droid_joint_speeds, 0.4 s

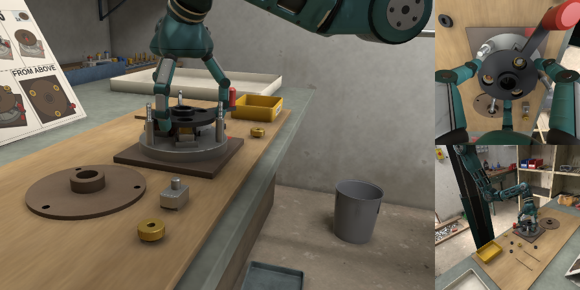R joints -44 16 96 -32 -87 -130, 428 254 84, 0 1 -100, -98 20 0, 103, tips 0 -59 153, 52 30 153, -53 31 152. Torso joints 794. Base. Camera 21 681 237, 58 -74 -34, -78 -62 2

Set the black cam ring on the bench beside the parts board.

[0.00, 0.07, 0.20, 0.00, -0.23, -0.14, 0.40, 0.000, 0.000, 0.000, 0.000, 0.000, 0.000, 0.000, 0.000, 0.000, 0.000, 0.000, 0.000, 0.000]
